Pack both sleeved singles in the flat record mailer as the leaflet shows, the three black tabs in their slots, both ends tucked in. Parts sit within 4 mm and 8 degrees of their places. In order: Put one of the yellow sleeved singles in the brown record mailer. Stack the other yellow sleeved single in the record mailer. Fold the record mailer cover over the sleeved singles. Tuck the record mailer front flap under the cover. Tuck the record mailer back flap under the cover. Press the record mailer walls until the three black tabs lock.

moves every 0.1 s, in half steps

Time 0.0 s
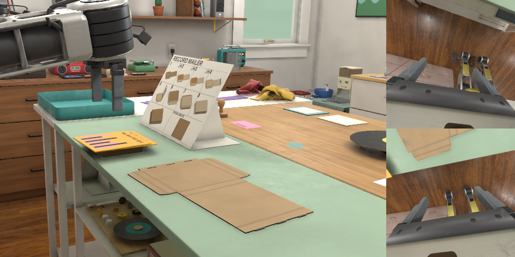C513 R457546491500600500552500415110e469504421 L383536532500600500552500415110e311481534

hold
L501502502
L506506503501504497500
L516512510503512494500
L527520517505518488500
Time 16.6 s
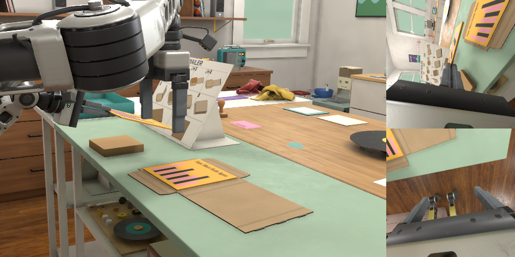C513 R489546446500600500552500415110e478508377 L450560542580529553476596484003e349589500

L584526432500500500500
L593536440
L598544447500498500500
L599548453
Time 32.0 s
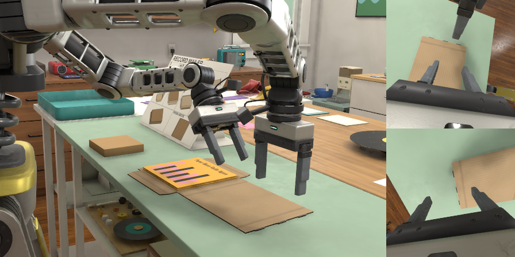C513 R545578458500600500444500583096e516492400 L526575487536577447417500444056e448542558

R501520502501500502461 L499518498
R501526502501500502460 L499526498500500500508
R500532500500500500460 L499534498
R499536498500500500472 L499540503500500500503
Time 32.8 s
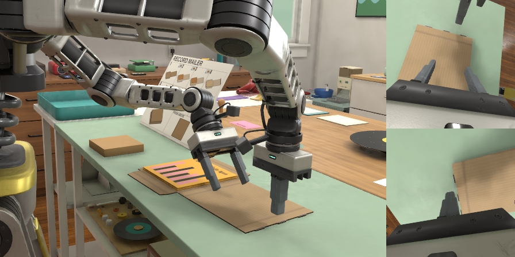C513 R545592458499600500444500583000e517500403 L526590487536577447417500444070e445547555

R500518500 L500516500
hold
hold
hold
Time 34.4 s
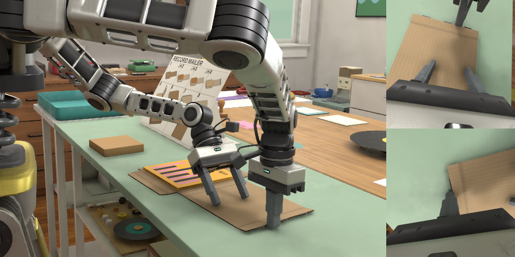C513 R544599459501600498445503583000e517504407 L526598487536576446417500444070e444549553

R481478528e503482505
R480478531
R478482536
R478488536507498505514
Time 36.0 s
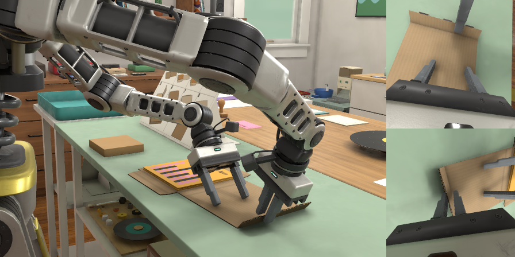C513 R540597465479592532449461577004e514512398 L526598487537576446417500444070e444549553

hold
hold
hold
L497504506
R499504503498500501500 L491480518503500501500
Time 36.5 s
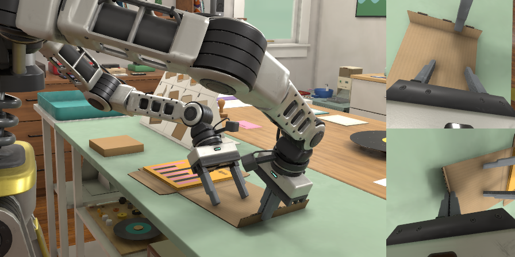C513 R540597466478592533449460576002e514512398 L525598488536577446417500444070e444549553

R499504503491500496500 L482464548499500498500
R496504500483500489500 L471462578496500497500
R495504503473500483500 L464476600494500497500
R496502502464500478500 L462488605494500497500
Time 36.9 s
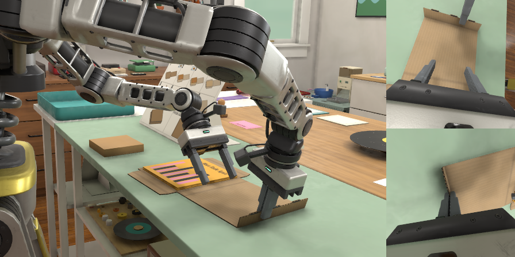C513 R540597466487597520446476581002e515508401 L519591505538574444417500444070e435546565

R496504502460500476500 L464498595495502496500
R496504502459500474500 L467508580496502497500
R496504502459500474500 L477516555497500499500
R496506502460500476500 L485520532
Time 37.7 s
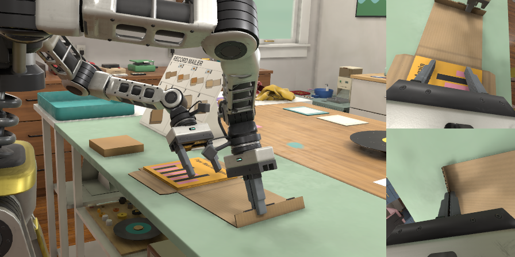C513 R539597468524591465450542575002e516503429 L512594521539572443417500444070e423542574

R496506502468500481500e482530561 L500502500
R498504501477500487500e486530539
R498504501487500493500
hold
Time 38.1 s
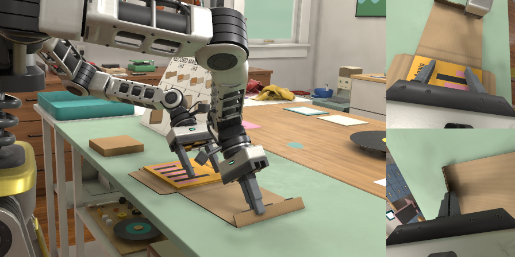C513 R538597468532582453454557568002e514508438 L512594521539572443417500444070e423543574

hold
hold
L502508499
R499500498 L502514499
R499488498497500499500 L500520500
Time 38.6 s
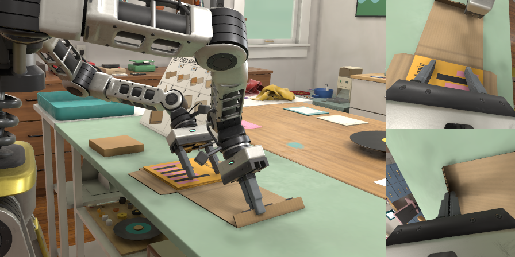C513 R538597468532582453454557568002e514508438 L512595521539572443417500444070e423543574

R502472499496500497500 L499520503
R501446502498500501500 L497518504
R499426507504500503500
R492412515508500507500 L497518504
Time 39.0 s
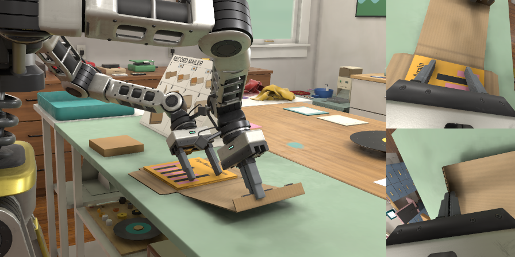C513 R538587469531583454454556569002e515501435 L513596521539571442417500444071e423544573

R485408523511500508500
R481408528508500507500
R476412533505500504500
R471418540
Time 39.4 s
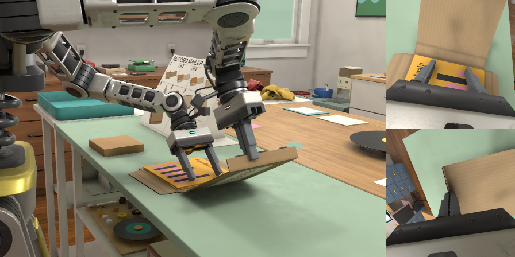C513 R534568475527587460451549572002e516489432 L513596521539571441417500444071e423544573

R468424546497500499500
R465430554494500497500
R466436556491500496500
R473450548491500496500
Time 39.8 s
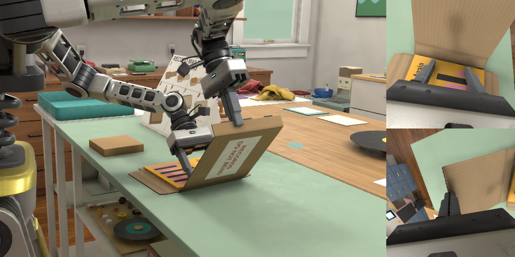C513 R526553486528586457452551571002e512483441 L513596521539571441417500444071e423544573

R482464534494500497500
R500488504500500500500
R517512476506500503500
R532540449511500508500
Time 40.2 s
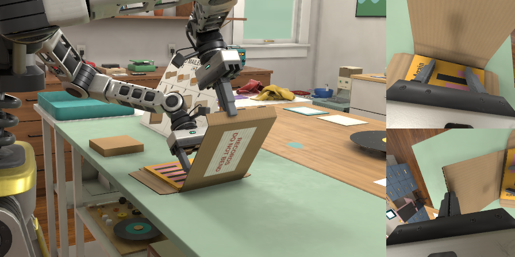C513 R525551489527587459452550572002e512482442 L513596521540571441417500444071e423544573

R540562439516500510500 L496516505
R541578440520500512500 L496504502
R539584448522500516500 L501492497
R531574459518500513500 L510484484
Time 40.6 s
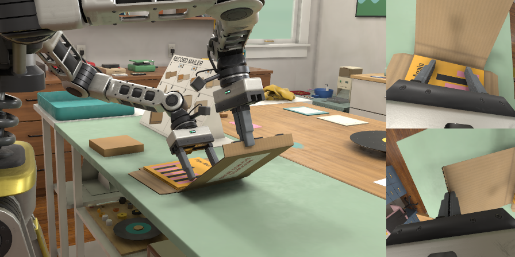C513 R533566476519594471448535578002e517489425 L513595521539572442417500444070e423543573

R523554466514500509500 L520480469
R511528478507500505500 L524490460
L526498459
L517504476
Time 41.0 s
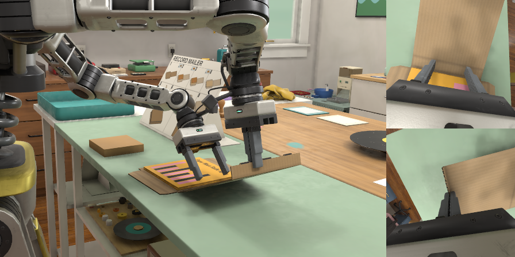C513 R536573472515596478446527580002e518493418 L517593513539572443417500444070e429544570

hold
L503500501
hold
R500500500498500501500 L500500500
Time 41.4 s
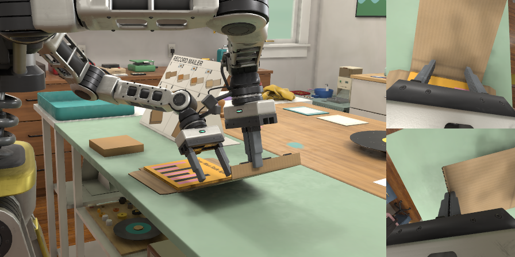C513 R536573472515596478446527580002e518493418 L518593512539572443417500444070e430545569

L502508499
L504518498
R498500501 L501526497
R497498504 L497526499
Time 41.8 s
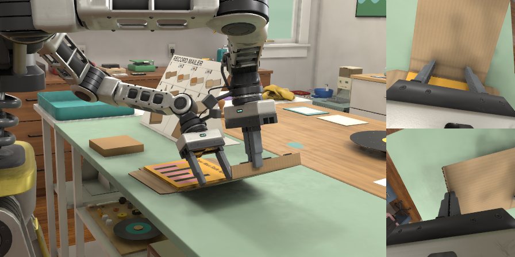C513 R536573472515596477446527580002e518493418 L519596512539572443417500444070e430546568

R494492510495500498500 L496526502
R491486514494500497500 L496532502
R486476521490500494500 L496536505
R481468528486500491500 L496538505
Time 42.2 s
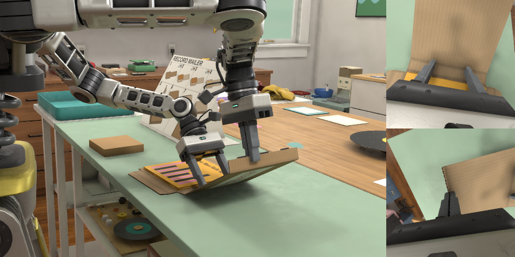C513 R534570474518594473447533578002e518492423 L519597512540570441417500444070e430547567

R470454542480500488500
R463444555477500485500
R456444563477500485500
R455452561478500489500
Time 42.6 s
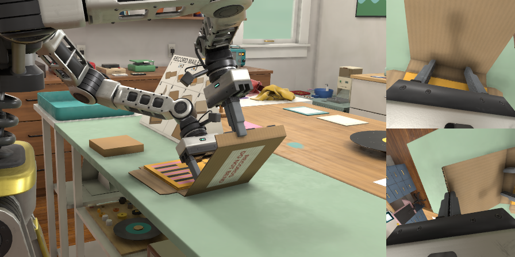C513 R527558484528586457452551572002e513487440 L519598511540570441417500444070e430547567

R461464552484500490500 L494532505506500503500
R472474537490500494500 L491532505
R490490512
R508504489503498501514
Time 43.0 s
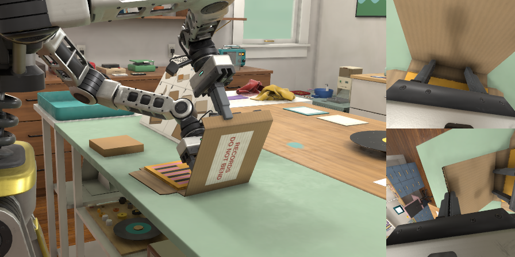C513 R522553492532581451455559567002e508486451 L520598512540570441417500444071e430547567

R517512473507498505504
R519514472510498506500e518490457
R516508483510500506500
R509498495507500505522
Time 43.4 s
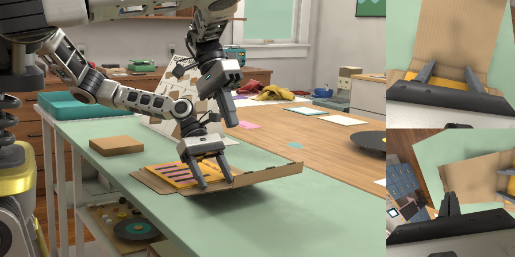C513 R525555487529585456453553570002e512484443 L520598512540570441417500444070e430547567

R505492502507500505500
R505490502510504506500 L491528505
R508478498524522508500 L491512505
R512468492540542508503 L490490507
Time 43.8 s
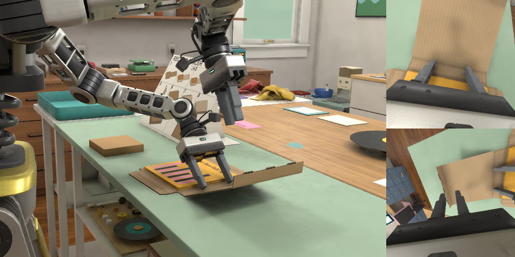C513 R526552487523590463455543578024e514483438 L519598512540570441417500444070e430547567

R521476480546554510500 L485468519
R529492469545556513503 L476450537
R530508466543556518500 L454464567499500498500
R530518466541556522513 L435484592496500497500
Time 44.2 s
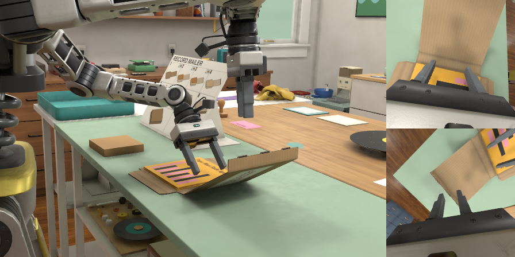C513 R531550481504599490490511599030e517484417 L513590520539572442417501444070e424542574

R528526467536556526500 L421494609495502498500
R525532467534556530512 L421496613495502498500e413454545
R524536467533556533500 L434504599496500497500
R523536470529556534514 L453514579
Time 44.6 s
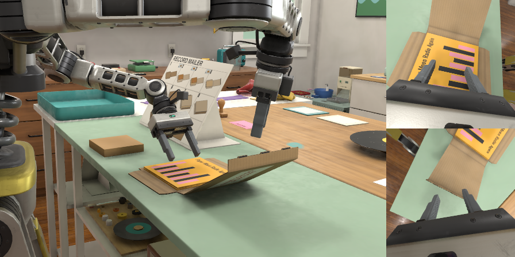C513 R536555475487598514526490596055e516494399 L499589541540569440417500445070e406534583

R522540473527554540500 L473524548497500499500
R523546475525552543514 L487526523
R523554475522548547500
R521554476520546548507 L498506501
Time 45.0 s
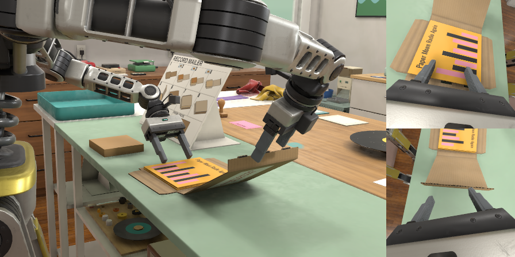C513 R542565469468584544568488572083e513505391 L494594549541568439417500444070e403534583

R515546481517538541500
R511534487513526529500
R506518495506514515500
hold
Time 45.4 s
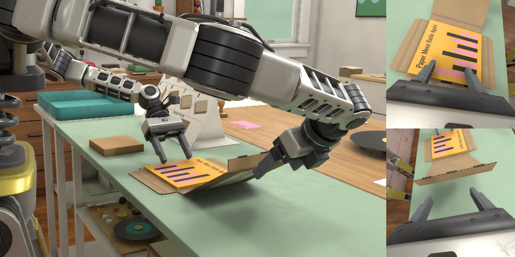C513 R544572466461570559583500555090e511513391 L494594549541568439417500444070e403534583

R500500500500500500500
hold
hold
R492516506 L504506498500502500500
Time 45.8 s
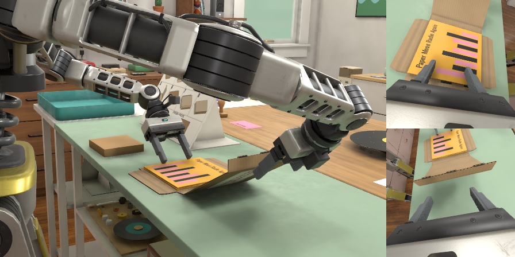C513 R544572466461570559583500555090e511513391 L494594549541568439417500444070e403534583

R486530516 L505512497
R476532533 L504522500
R471520544503502501500 L499526503
R470492551505502504500 L495522503
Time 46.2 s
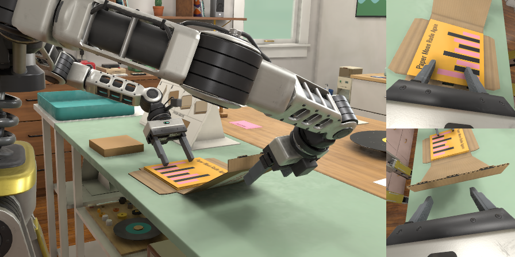C513 R540578472461570560584500555090e511516393 L495596549541567438416501445070e404536582

R474464554506500503500
R477444555506500503500 L494522501
R473440557
R472446564506500503500
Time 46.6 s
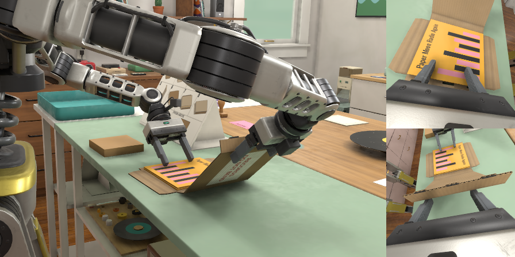C513 R534568483459566563584500555090e513513395 L495596549541567438417500445070e404536582

R472462571507500505500
R466484574507500505500
R459502573506500503500
R457524570504500503500e505510540
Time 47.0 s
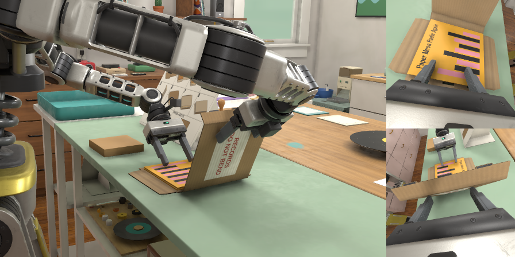C513 R526563498457562566584500555090e514514402 L495596549541567438417500445070e404536582

R461540563e503516546
R468548555
R469548548496500497500
R473534543493500495500
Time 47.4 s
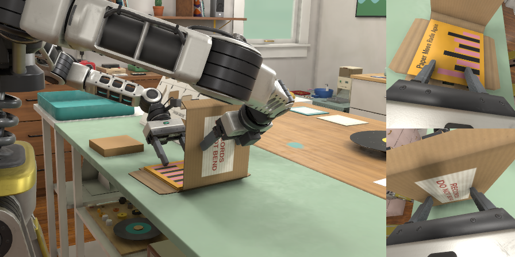C513 R519572510457562565584500555090e514517411 L495596549541567438417500445070e404536582

R473516543490500494500
R473510543487500493500
R472512546487500493500
R474516545490500494500
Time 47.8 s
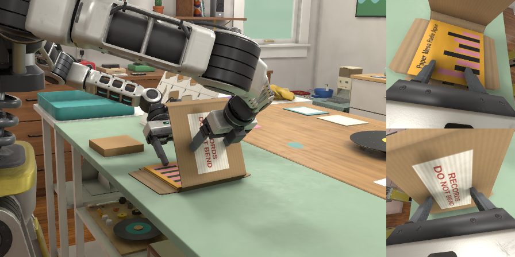C513 R513575519460569560584500555090e515515420 L495596549541567438417500445070e404536582

R476520544490500494500
R476524544490500494500
R476526542493500495500
R481524532494500497500
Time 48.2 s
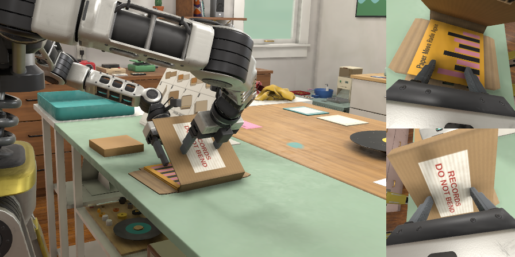C513 R507580528464575556584500555090e514514431 L495596549541567438417500445070e404536582

R489516522495500498500
R495508512
hold
hold
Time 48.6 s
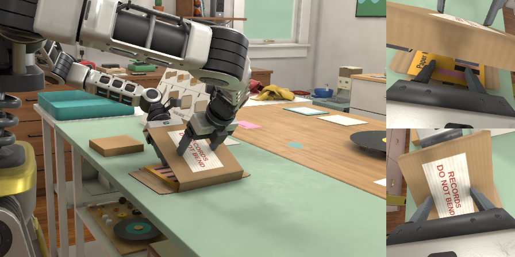C513 R506582530465576554584500554090e513514434 L495596549541567438417500445070e404536582

R499504503500498500500 L495504498
R497506504 L491486500506502503500
R497508504 L487480514514500509500
R497506504 L481482528523500513484
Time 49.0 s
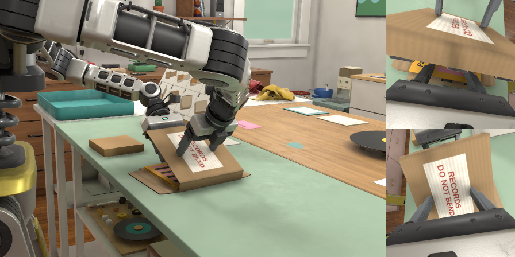C513 R505582531464576554584500555090e513515435 L492593551538573443416500445068e403533584

R497508504 L475490533527500517500
R497512504 L471492531528500519481
R497514504 L469492527528500519500
R497514504 L470494525527500517485
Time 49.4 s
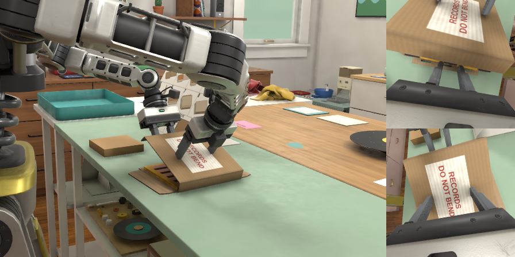C513 R505584532464576554583500555090e512516436 L486591557527587459416500445022e402526588

R497514504 L469500523527500517500
R497514504 L468504521527500517488
R497512504 L466506518527500517500
R497512504 L468506517524500517493
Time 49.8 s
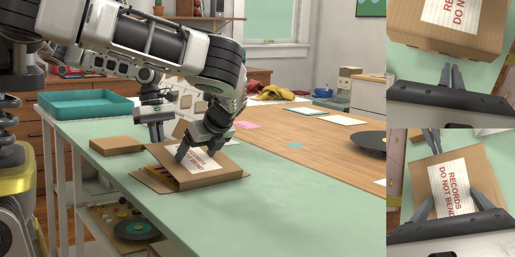C513 R504587532464576554583500555090e511518437 L479592562515596478416501445000e402523589

R497510504 L473504514521500514500
R499508503 L483502511514500509500
L491502505
L496502502501500502500
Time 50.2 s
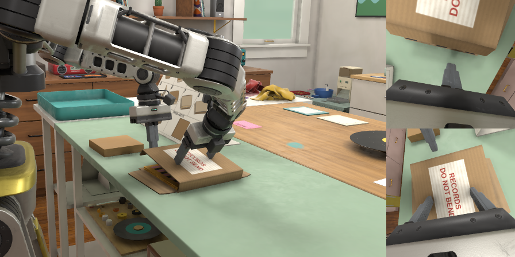C513 R504588533464576554583500555090e511518438 L476592564510598486416501445000e402523589

R500502500 L500500500501500502500
L500500500
hold
hold
hold
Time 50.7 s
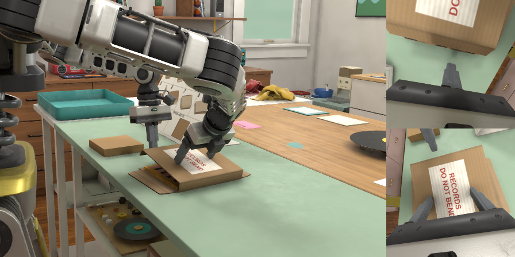C513 R504588533464576554583500555090e511518438 L476592564510599486416500445000e402523589

L503518492510500506500
L508534485518500513500
L515534477518500513500
L518526477515500508500
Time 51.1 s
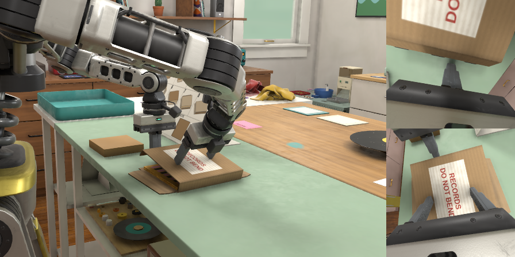C513 R504588533464576554583500555090e511519438 L478598560502600497416500445000e409528586

R499502503 L511518483509500504500
R498504505 L507510492506500503500
R497504506 L503504496
R495504507
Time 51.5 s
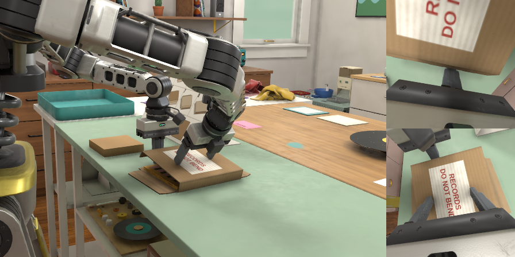C513 R504588534464576554584500555090e510519438 L479600558500600501416500445000e413532584

R494504505
R494504505
R495504503
hold
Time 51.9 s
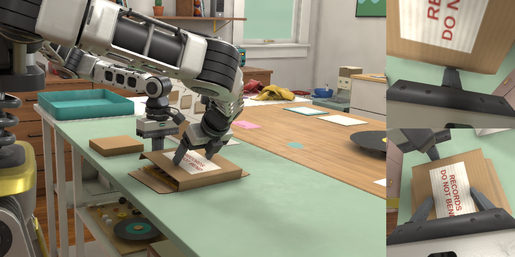C513 R503589534464576554584500555090e510519439 L479600558500600501416500445000e413532584

hold
hold
L500492500
L498480501497500499500
L498474501
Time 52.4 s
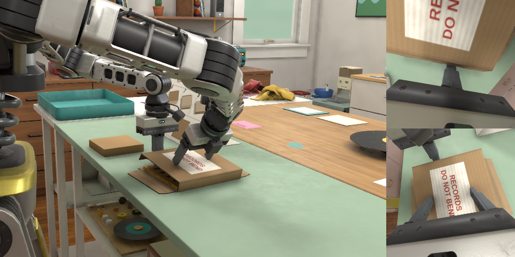C513 R503589534464576554583500555090e510519439 L479597558501600500416500445000e413531585

L497478499
R500502500 L500488496
R500504500 L503498494503498501500
R498504501 L503508494
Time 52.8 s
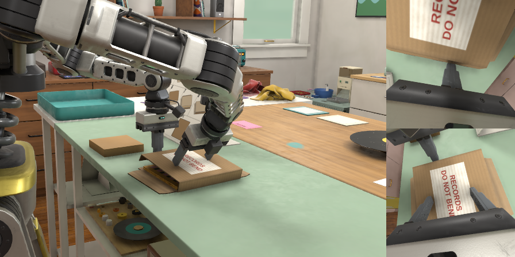C513 R503589534464576554583500555090e510519439 L479595557500600500417500445000e413530585

R498504501 L503512496
R498506501 L502514499
R500508500 L502516499
R500506500 L502514499e504498500
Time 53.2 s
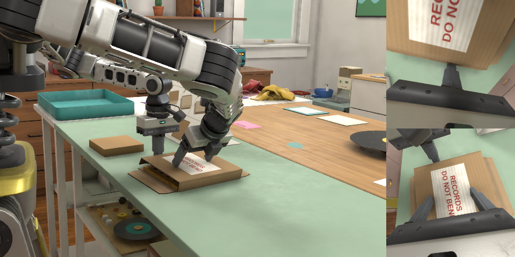C513 R503591534464576554583500555090e509520440 L480598557500600501417501445000e414531584

R501506502 L502512499
R501506502 L503514501
R500506500 L501516502
R499510503 L501514502
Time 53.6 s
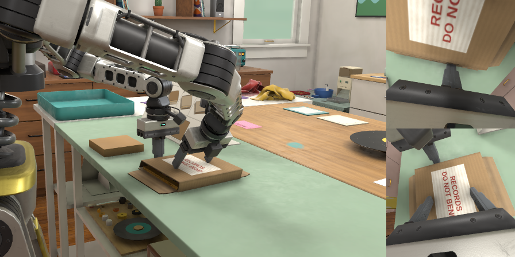C513 R503591534464576554583500555090e509521440 L480600557500600501417501445000e415531584

R496516505
R495516507
R492518511
R491518514
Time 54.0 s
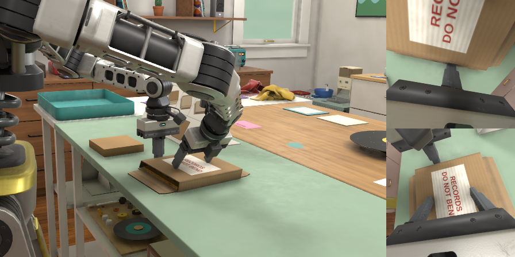C513 R503591535464576554584500555090e509521441 L480600557500600501417501445000e415531584

R491520514
hold
R494522510
hold
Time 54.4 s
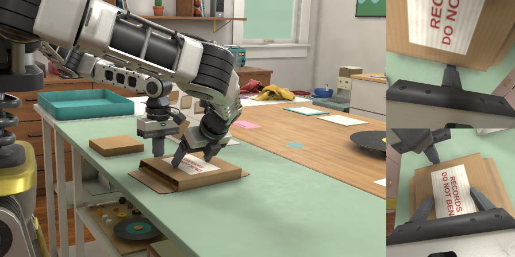C513 R502591536464576554584500555090e508521441 L480600557501600501417501445000e415531584

hold
hold
hold
hold
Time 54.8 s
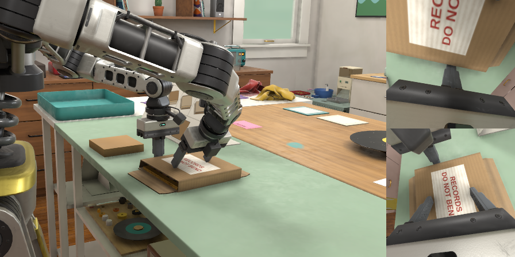C513 R502591536464576554584500555090e508521441 L480600557501600501417501445000e415531584

R492520506 L500508500
R488518506 L500502500
R486518507 L500500500
R487518509
